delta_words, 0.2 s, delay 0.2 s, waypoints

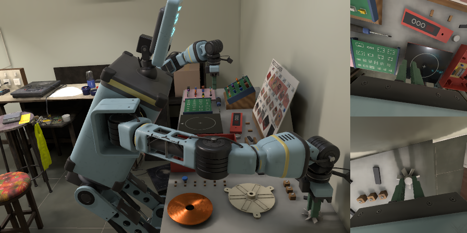R 378 647 703, 0 100 -1, -8 -1 -100, 20. L 175 476 1478, -1 100 0, -8 0 -100, 12. Base. Camera 673, -3 39 92, 100 7 0

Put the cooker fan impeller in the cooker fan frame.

R left 11 up 47 away 13 tipaway 0 close 20 L right 0 B500500500
